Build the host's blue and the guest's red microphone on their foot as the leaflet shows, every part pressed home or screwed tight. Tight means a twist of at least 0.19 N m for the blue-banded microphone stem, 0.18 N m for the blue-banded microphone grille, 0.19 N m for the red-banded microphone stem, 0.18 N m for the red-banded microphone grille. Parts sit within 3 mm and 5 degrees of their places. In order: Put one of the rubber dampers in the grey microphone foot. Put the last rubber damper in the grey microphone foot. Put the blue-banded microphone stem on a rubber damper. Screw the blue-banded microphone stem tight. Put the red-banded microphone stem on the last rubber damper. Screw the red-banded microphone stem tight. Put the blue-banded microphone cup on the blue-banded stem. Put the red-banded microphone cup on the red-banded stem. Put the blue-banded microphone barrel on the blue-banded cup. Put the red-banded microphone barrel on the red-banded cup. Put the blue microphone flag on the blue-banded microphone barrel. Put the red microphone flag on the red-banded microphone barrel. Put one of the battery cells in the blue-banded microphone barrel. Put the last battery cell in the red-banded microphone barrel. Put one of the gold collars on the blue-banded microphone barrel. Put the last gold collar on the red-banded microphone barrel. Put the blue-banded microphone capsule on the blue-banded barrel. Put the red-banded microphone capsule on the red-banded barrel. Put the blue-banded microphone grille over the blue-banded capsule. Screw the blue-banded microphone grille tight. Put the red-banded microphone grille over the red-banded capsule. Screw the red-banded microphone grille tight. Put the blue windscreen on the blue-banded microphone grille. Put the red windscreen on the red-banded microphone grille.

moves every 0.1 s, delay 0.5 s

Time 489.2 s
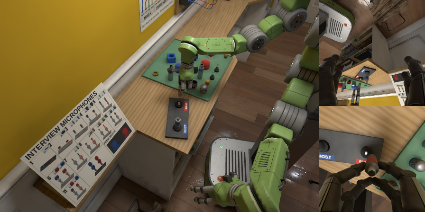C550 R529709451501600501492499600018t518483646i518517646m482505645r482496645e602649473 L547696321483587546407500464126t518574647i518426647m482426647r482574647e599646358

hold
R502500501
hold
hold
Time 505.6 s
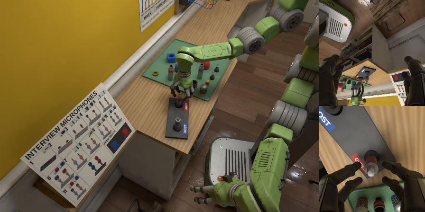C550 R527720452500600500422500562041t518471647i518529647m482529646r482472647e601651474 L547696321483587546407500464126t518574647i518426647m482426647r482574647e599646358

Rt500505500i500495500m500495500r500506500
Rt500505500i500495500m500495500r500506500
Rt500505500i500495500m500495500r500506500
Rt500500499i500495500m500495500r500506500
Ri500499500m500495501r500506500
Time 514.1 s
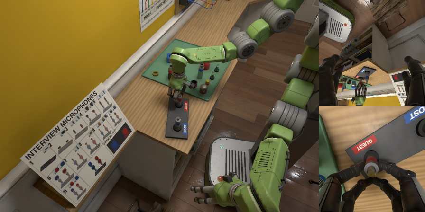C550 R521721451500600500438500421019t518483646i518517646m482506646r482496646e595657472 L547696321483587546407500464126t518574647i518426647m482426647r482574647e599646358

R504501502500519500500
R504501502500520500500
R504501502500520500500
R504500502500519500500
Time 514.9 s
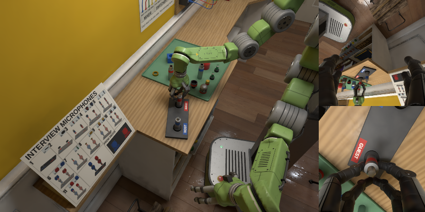C550 R523721452500600500405500469019t518482646i518517645m482506646r482496646e597658473 L547696321483587546407500464126t518574647i518426647m482426647r482574647e599646358

R504501500500519501500
R503501500500514500500
hold
hold
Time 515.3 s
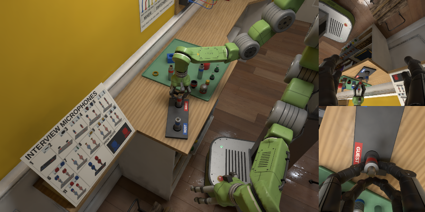C550 R524721453500600499400500498019t518482646i518517645m482506646r482496646e598659474 L547696321483587546407500464126t518574647i518426647m482426647r482574647e599646358

R501500501500500500500
hold
hold
hold
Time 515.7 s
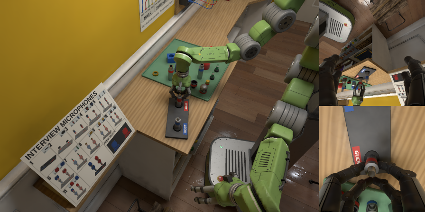C550 R525721453500600499401500517019t518482646i518517645m482506646r482496646e599660474 L547696321483587546407500464126t518574647i518426647m482426647r482574647e599646358

hold
R501499501500500500500
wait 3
Rt500511496i499484494m500485493r500516492
Rt500502499i500497499m500497499r500503499
Rt500499500i500501500m500501500r500499500
Rt500499500i500501500m500501500r500499500
Rt500498500i500501500m500501500r500498500
Rt500498500i500502500m500502500
Rt500492500i500508500m500510500r500490500
Rt500488500i500513500m500519500r500479500
Rt500491500i500510500m500518500r500479500
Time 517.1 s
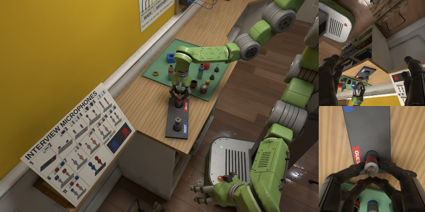C550 R525721453500600499402500517024t518480646i518520646m482509647r482494647e600660474 L547696321483587546407500464126t518574647i518426647m482426647r482574647e599646358

Rt500497500i500505501
Rt500502500i500499501
Ri500498500
R500500501500496500500i500498500
R499500501501488500500
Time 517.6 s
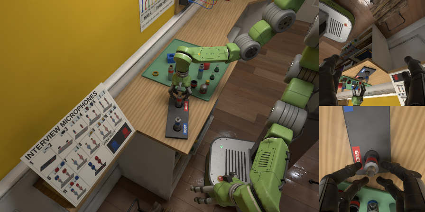C550 R525721453500600499402500517045t518469646i518530646m482524647r482478647e600660474 L547696321483587546407500464126t518574647i518426647m482426647r482574647e599646358

R497500500500477500500
R495500500500464500500
R494500500500456501500
R494499498500453501500
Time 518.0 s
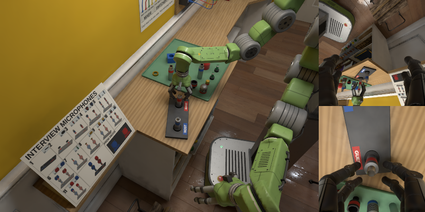C550 R525721453500600499401500515042t518471646i518529647m482529647r482471647e599660474 L547696321483587546407500464126t518574647i518426647m482426647r482574647e599646358

R495499496500452500500
R495499495500452500500
R496499495500452500500
R498499494500452500500
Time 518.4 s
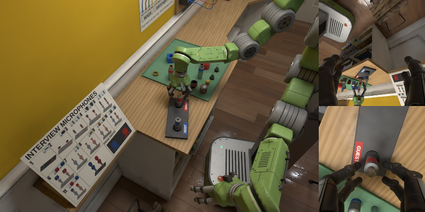C550 R522721452500600500406500467042t518471646i518529647m482529647r482471647e597658473 L547696321483587546407500464126t518574647i518426647m482426647r482574647e599646358

R499499493500451500500
R500499493500451500500
R502499493500452500500
R503499493499452500500
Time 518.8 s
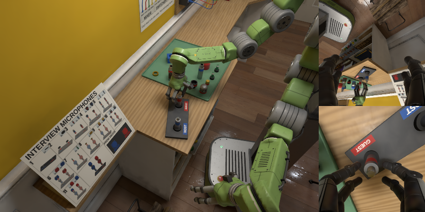C550 R520721450500600500451500413042t518471646i518529647m482529647r482471647e594656472 L547696321483587546407500464126t518574647i518426647m482426647r482574647e599646358

R505499494499452500500
R506499494500452500500
R507500495500452500500
R508499496500452500500
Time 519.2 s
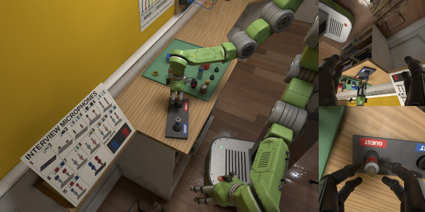C550 R520721447500600501521500402042t518471646i518529647m482529647r482471647e593655471 L547696321483587546407500464126t518574647i518426647m482426647r482574647e599646358

R508499498500452500500
R509500499500452500500
R509500500500452500500
R509499502500452500500
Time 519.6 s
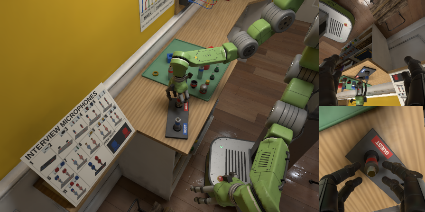C550 R522721445500600500580500440042t518471646i518529647m482529647r482471647e594655470 L547696321483587546407500464126t518574647i518426647m482426647r482574647e599646358

R509499503499452500500
R508499504499452500500
R507499506500452500500
R506499507500451500500
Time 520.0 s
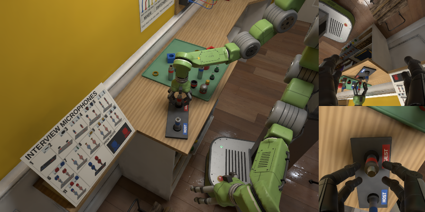C550 R525721444500600501600500508042t518471646i518529647m482529647r482471647e597655470 L547696321483587546407500464126t518574647i518426647m482426647r482574647e599646358

R505500507500451500500
R504500507500452500500
R502499508500452500500
R501499509500452500500
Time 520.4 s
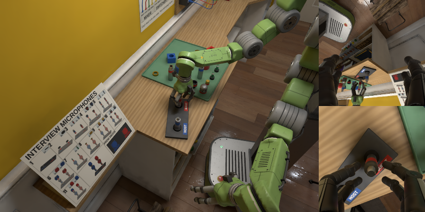C550 R528721446500600500570500572042t518471646i518529647m482529647r482471647e600655471 L547696321483587546407500464126t518574647i518426647m482426647r482574647e599646358

R500499509500452500500
R499500508500452500500
R497499507500455500500
R497499506500464500500
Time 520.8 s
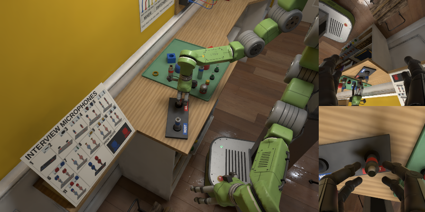C550 R529721448500600500504500600042t518471646i518529647m482529647r482471647e602654473 L547696321483587546407500464126t518574647i518426647m482426647r482574647e599646358

R498499504500475500500
R500499502500487500500
hold
hold
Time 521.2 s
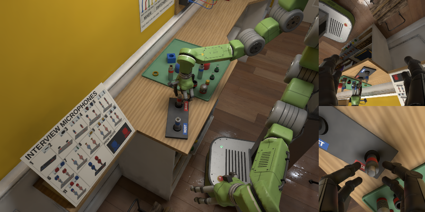C550 R528721451500600500439500579042t518471646i518529647m482529647r482471647e602653474 L547696321483587546407500464126t518574647i518426647m482426647r482574647e599646358

Rt500501500i500498500m500498500r500502500
Rt500505500i500495500m500495500r500506500
Ri500495500
Rt500505500i500495500m500495500r500506500
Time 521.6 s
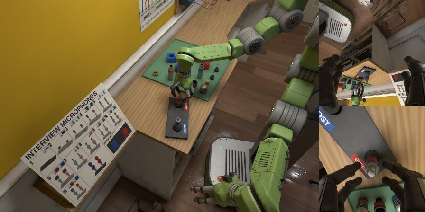C550 R527721452500600500422500562042t518471646i518529647m482529647r482471647e601652474 L547696321483587546407500464126t518574647i518426647m482426647r482574647e599646358

Rt500505500i500495500m500495500r500506500
Rt500504500i500495500m500495500r500506500
Rt500504500i500495500m500495500r500506500
Rt500504500i500495500m500495500r500506500
Rt500504500i500495500m500495500r500506500
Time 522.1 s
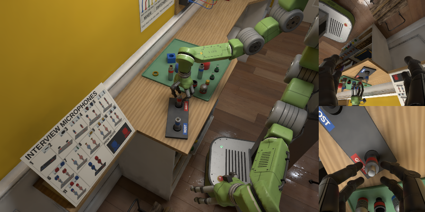C550 R527721452500600500422500562032t518476646i518524647m482524647r482477647e601652474 L547696321483587546407500464126t518574647i518426647m482426647r482574647e599646358

Rt500499500i500500499m500495500r500506500
Rm500495500r500506500
Ri500500499m500495500r500506500
Rm500495500r500506500
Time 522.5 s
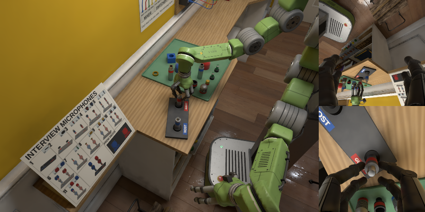C550 R527721452500600500422500563023t518481647i518519647m482519647r482483647e601652474 L547696321483587546407500464126t518574647i518426647m482426647r482574647e599646358

Ri500500501m500495500r500506499
Rm500495500
R501499500500503500500m500495500
R502500500500507500500t500503499i500495498m500496498r500504498
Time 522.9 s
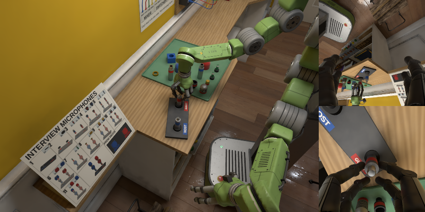C550 R527721452500600500422500563024t518480647i518520646m482513647r482490647e601652474 L547696321483587546407500464126t518574647i518426647m482426647r482574647e599646358

R503500499500513501500t500510496i500485494m500487493r500514493
R503500499500517501500t500504500i500499499m500496499r500502500
R503499498499519500500t500504499i500492498m500492497r500507497
R503499498499520500500t500510496i500482493m500482491r500517491
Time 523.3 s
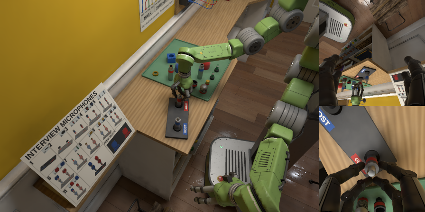C550 R527721452500600500423500564024t518480647i518520647m482508647r482494647e601652474 L547696321483587546407500464126t518574647i518426647m482426647r482574647e599646358

R503500498500520500500t501517492i500473487m500473484r500526484
R503499498500519500500i500474488m500474485
R502499499500513500500i500474488
hold
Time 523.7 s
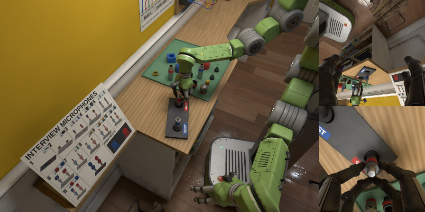C550 R528721451500600500440500580021t518482646i518519646m482507647r482495647e602653474 L547696321483587546407500464126t518574647i518426647m482426647r482574647e599646358

hold
R501499500500501500500
R501500499500507500500
R502500498500514500500
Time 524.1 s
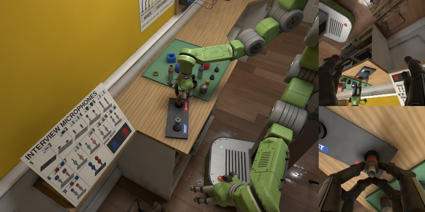C550 R528721450500600500462500593019t519483646i518517646m482506646r482496646e602654473 L547696321483587546407501464126t518574647i518426647m482426647r482574647e599646358

R502501498500518501500
R502502498500519501500
R502502498500519500500
R501501497500520499500
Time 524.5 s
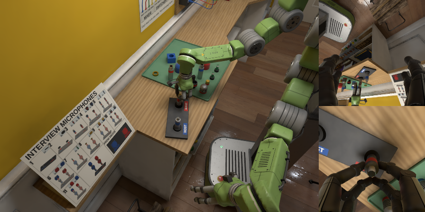C550 R528721450500600500467500594019t519483646i518517646m482506646r482496646e602654473 L547696321483587546407500464126t518574647i518426647m482426647r482574647e599646358

R501502497500520500500
R501502498499519500500
R501501498499519500500
R500501498500520500500
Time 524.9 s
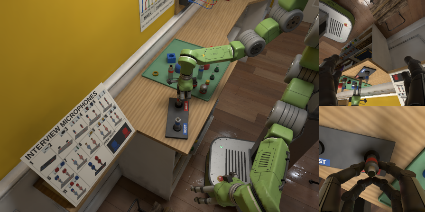C550 R529721449499600500494500600018t519483645i518517646m482506646r482496646e602654473 L547696321483587546407500464126t518574647i518426647m482426647r482574647e599646358

R500501497500520499500
R500501498500519499500
R500501498500519500500
R500501498500519500500
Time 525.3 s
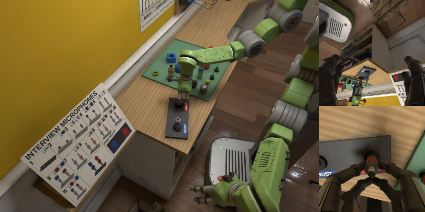C550 R529721448499600500523500597018t519483645i518517646m482506646r482496646e602655473 L547696321483587546407500464126t518574647i518426647m482426647r482574647e599646358

R499501498500519500500t499516493i501474488
R499501498500520500500i501474488
R499501498500520500500i501474489
R499501498499519500500i501474488
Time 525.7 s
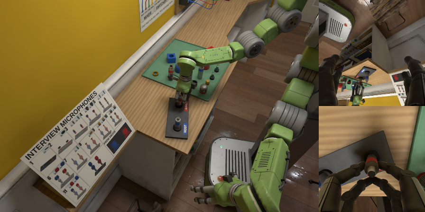C550 R528721446500600500550500586018t519483645i518517646m482506646r482496646e601655472 L547696321483587546407500464126t518574647i518426647m482426647r482574647e599646358

R499501499499519500500i501474489
R499501499500519500500i501474489
R498502499500520500500i501474488
R498501499500520500500i501474488
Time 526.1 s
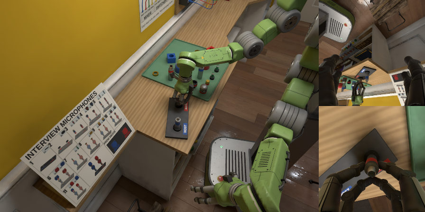C550 R528721445500600501573500568018t518483645i518517646m482506646r482496646e600655471 L547696321483587546407500464126t518574647i518426647m482426647r482574647e599646358

R499501499499519500500i501474489
R498501499499519500500
R498501500500519499500
R498501500500519500500
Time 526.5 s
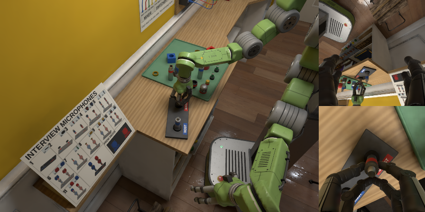C550 R527721445499600501590500544018t518483645i518517646m482506646r482496646e599655471 L547696321483587546407500464126t518574647i518426647m482426647r482574647e599646358

R498501500500520500500
R498501500499520500500
R498501501499519500500
R498501501500519500500
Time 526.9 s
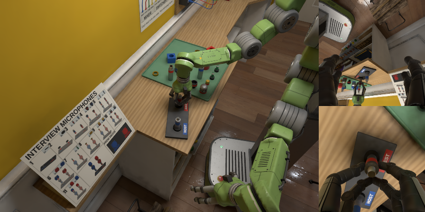C550 R525721444500600501599500517018t518483645i518517646m482506646r482496646e597655470 L547696321483587546407500464126t518574647i518426647m482426647r482574647e599646358

R498501501500519500500
R498501501500519500500
R498501502500520500500
R498501502499520500500
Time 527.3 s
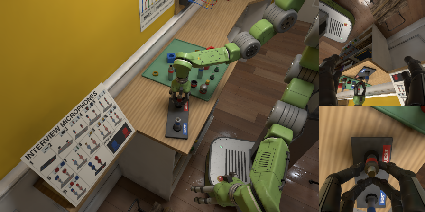C550 R524721444500600500599500487018t518483645i518517646m482506646r482496646e596655470 L547696321483587546407500464126t518574647i518426647m482426647r482574647e599646358

R498501502499519500500
R499501502500519500500
R499501502500520501500
R499501503500520501500
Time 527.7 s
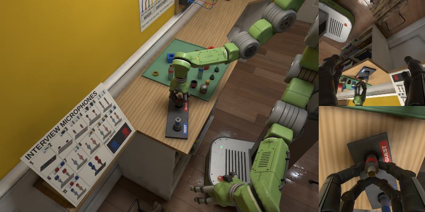C550 R523721444500600501591500459018t518483645i518517646m482506646r482496646e595655470 L547696321483587546407500464126t518574647i518426647m482426647r482574647e599646358

R499501503500519500500
R499501503500519500500
R499501503499520500500
R499501503499520500500
